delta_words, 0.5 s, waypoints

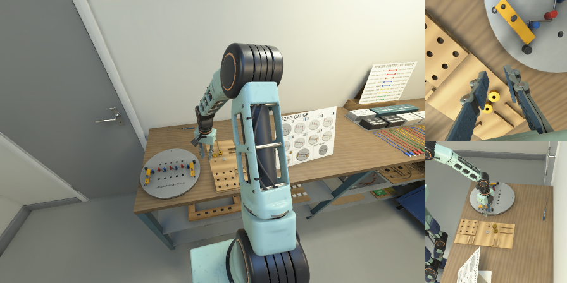R -36 612 528, -1 100 0, -95 -1 32, 31. Base. Camera 694, 0 69 72, 100 0 0

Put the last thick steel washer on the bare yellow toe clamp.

R right 98 down 15 away 34 tipaway 0 B500500500
